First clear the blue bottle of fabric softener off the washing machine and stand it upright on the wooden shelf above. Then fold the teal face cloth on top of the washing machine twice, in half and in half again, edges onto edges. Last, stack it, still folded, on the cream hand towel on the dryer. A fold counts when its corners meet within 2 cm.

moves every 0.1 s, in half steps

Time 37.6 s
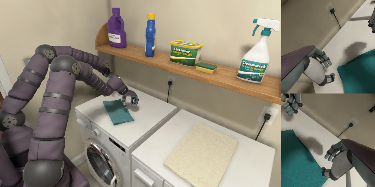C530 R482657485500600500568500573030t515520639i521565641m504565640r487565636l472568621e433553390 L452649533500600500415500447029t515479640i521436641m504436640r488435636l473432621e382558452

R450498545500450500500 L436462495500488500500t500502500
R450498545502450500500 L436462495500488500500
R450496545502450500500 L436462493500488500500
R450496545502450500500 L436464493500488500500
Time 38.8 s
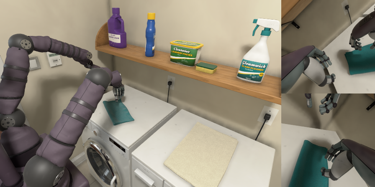C530 R459656507501600500495500600030t515520639i521565641m504564640r487565636l472568621e461566393 L422633532500600501427501432030t515481640i521436640m504436640r488435636l473432621e364544440

R452496546502452502500 L436464493498488500500
R452496546502452502500 L436464493498488500500
R453496544502452500500 L438464496500488500500
R455496540502454500500 L442466495500488500500
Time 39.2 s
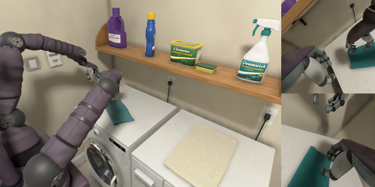C530 R451656515501600500469500595030t515520639i521565641m504564640r487565636l472568621e467579399 L412628531501600500432501427030t515481640i521436640m504436640r488435636l473432621e357541436

R465496532502462502500 L452470495
R475498522502472502500 L464478495500492502500
L478486496500496502500
R493498505500492500500
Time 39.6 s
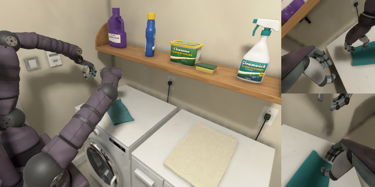C530 R448656519500600500455500589030t515520639i521565641m504564640r487565636l472568621e466587404 L407625531500600500434500424030t515481640i521436640m504436640r488435636l473432621e353539433

R496498499
hold
hold
L501496496
R500500498
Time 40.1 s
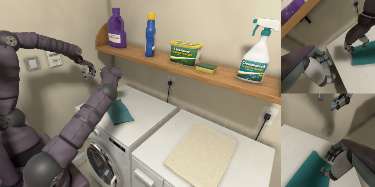C530 R447656519500600500455500589030t515520639i521565641m504564640r487565636l472568621e466588405 L406625531500600500435500424030t515481640i521436640m504436640r488435636l473432621e353539433

R501516506500502500500
R501536516
R498562530500504500500
R499582538502506500500
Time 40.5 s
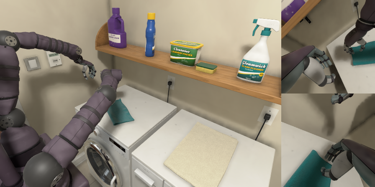C530 R447662522500600500456500590030t515520639i521565641m504564640r487565636l472568621e464592407 L406624531500600500435500424030t515481640i521436640m504436640r488435636l473432621e353539433

R497580534502506500500
R497570524
R498548512
R500534502
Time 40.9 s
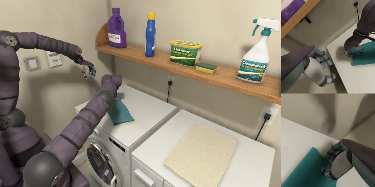C530 R447673526500600500458500591030t515520639i521565641m504564640r487565636l472568621e460601412 L406624531500600500435500424030t515481640i521436640m504436640r488435636l473432621e353539433

hold
R500508498
hold
Rt500500501
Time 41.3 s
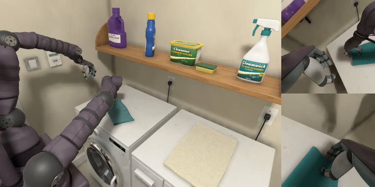C530 R447675526500600500458499591030t515519639i521565641m504564640r487565636l472568621e459602412 L406624531500600500435500424030t515481640i521436640m504436640r488435636l473432621e353539433

hold
Rt499500501m500500501
R501500496t499505500i500495500m500496501r500495500l500495500
R501502496t500506500
Ri500495500m500494500r500495500l500495500
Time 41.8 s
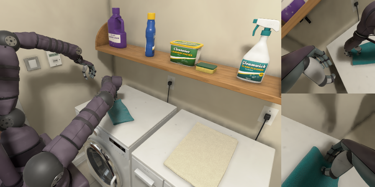C530 R447675526500600500458499591023t515523640i521560641m504561641r487561636l472563621e459603412 L406624531500600500435500424030t515481640i521436640m504436640r488435636l473432621e353539433

R501504496t500505500i500495500m500494500r500495500l500495500
Rt500505500i500495500m500494500r500495500l500495500
Rt500506500i500495500m500494500r500495500l500495500
Rt500506500i500495500m500494500r500495500l500495500
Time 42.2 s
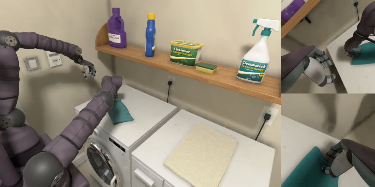C530 R447675526500600500458499591013t515526640i521555641m504554641r487555636l472557621e459603412 L406624531500600500435500424030t515481640i521436640m504436640r488435636l473432621e353539433

Rt500507499i500495499m500494499r500495500l500495500
R498506498t500503499i500494500m500494499r500495500l500495500
Ri500495500m500494499r500495500l500495500
Ri500495500m500494500r500495500l500495500
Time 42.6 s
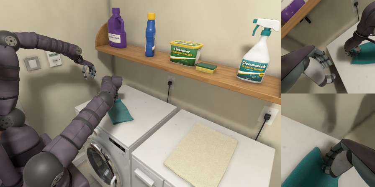C530 R447675527500600501458499591007t515526640i521550641m504548641r487549636l472551621e459603412 L406624531500600500435500424030t515481640i521436640m504436640r488435636l473432621e353539433

R499504496i500494499m500494499r500495500l500494500
Ri500494499m500494499r500495500l500494500
Ri500494499r500496500l500496500
Rt500510498i499496498m500497498
